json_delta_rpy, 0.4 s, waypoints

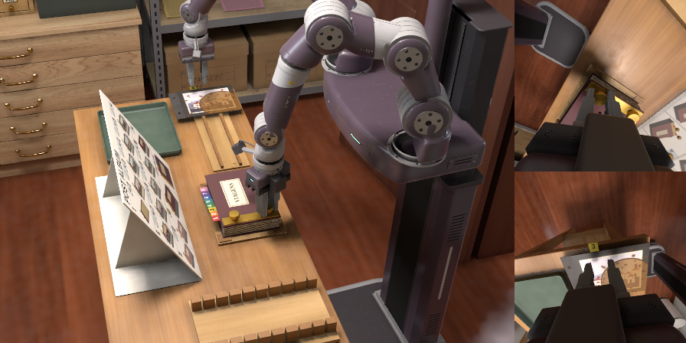R 376 -514 925, 0 1 -100, -100 5 0, 28. L 370 84 933, -1 1 -100, 94 35 0, 23. Base. Camera 842 1343 2129, -26 -73 -63, -95 32 2

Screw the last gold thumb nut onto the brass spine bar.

{"right": {"position": {"x": 0.0, "y": -0.1, "z": -0.1}, "rotation": {"roll": 0.1, "pitch": 0.0, "yaw": 0.1}}, "left": {"position": {"x": -0.3, "y": -0.8, "z": 0.3}, "rotation": {"roll": -0.7, "pitch": 0.2, "yaw": -50.6}, "grip": 0.16}, "base": {"forward": 0.2, "left": 0.0, "turn_left": 0.0}}
